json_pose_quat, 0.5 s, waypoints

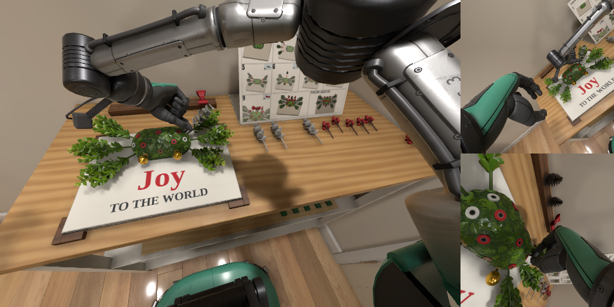R 535 -3 869, -20 -65 -73, 97 -2 -24, 0, tips 15 39 124, 16 53 125, 7 44 67, -10 42 59, -22 41 54. L 325 235 1122, 9 -1 -100, -98 18 -9, 30, tips 15 -25 125, 24 -70 125, 7 -70 125, -10 -41 66, -22 -39 60. Base. Head -14 36. Camera 204 -21 1157, 59 -20 -78, -23 -97 7
{"right": {"position": [0.535, -0.003, 0.869], "rotation": [0.162, 0.635, 0.680, -0.329], "gripper": 0.000, "thumb": [0.015, 0.039, 0.124], "index": [0.016, 0.053, 0.125], "middle": [0.007, 0.044, 0.067], "ring": [-0.010, 0.042, 0.059], "little": [-0.022, 0.041, 0.054]}, "left": {"position": [0.325, 0.235, 1.122], "rotation": [0.034, -0.639, 0.768, -0.032], "gripper": 0.030, "thumb": [0.015, -0.025, 0.125], "index": [0.024, -0.070, 0.125], "middle": [0.007, -0.070, 0.125], "ring": [-0.010, -0.041, 0.066], "little": [-0.022, -0.039, 0.060]}, "base": [0.000, 0.000, 0.000], "head": [-0.246, 0.629]}

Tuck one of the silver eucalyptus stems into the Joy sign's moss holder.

{"right": {"position": [0.533, 0.004, 0.863], "thumb": [0.016, 0.047, 0.122], "index": [0.018, 0.044, 0.122], "middle": [0.007, 0.044, 0.064], "ring": [-0.010, 0.042, 0.057], "little": [-0.022, 0.042, 0.052]}, "left": {"little": [-0.021, -0.039, 0.060]}, "head": [-0.247, 0.629]}
